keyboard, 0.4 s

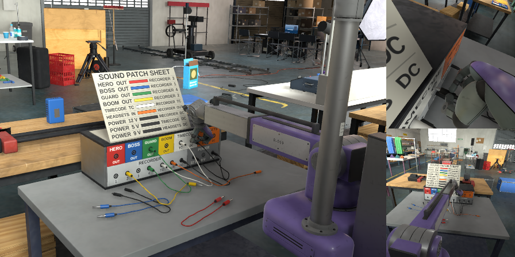R 38 619 1873, -37 91 17, 74 18 65, 0, tips 19 37 105, 20 55 103, 7 32 70, -8 29 64, -17 31 56. Base. Camera 751, 1 28 96, 100 -4 0

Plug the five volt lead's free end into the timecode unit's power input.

> a1 w2 index 0 1 0
